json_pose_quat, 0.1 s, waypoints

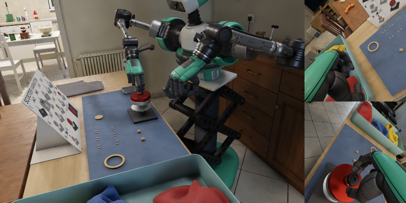R 425 4 162, 0 -1 -100, 36 93 -1, 37, tips 15 21 124, 23 72 125, 6 73 125, -10 41 65, -22 40 59. L 488 399 260, 0 0 -100, -94 34 0, 20, tips 17 -22 106, 17 -71 108, 6 -44 74, -10 -40 66, -21 -39 59. Base. Camera 913 921 572, -47 -78 -43, -84 54 -6
{"right": {"position": [0.425, 0.004, 0.162], "rotation": [0.000, 0.185, 0.983, -0.005], "gripper": 0.037, "thumb": [0.015, 0.021, 0.124], "index": [0.023, 0.072, 0.125], "middle": [0.006, 0.073, 0.125], "ring": [-0.010, 0.041, 0.065], "little": [-0.022, 0.040, 0.059]}, "left": {"position": [0.488, 0.399, 0.260], "rotation": [0.000, -0.574, 0.819, 0.000], "gripper": 0.020, "thumb": [0.017, -0.022, 0.106], "index": [0.017, -0.071, 0.108], "middle": [0.006, -0.044, 0.074], "ring": [-0.010, -0.040, 0.066], "little": [-0.021, -0.039, 0.059]}, "base": [0.000, 0.000, 0.000]}

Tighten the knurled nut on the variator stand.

{"right": {"position": [0.426, 0.004, 0.161], "rotation": [-0.002, -0.181, 0.983, 0.001], "thumb": [0.014, 0.020, 0.125], "ring": [-0.010, 0.040, 0.066], "little": [-0.021, 0.040, 0.058]}, "left": {"rotation": [0.002, -0.576, 0.817, 0.000], "middle": [0.006, -0.043, 0.073]}}
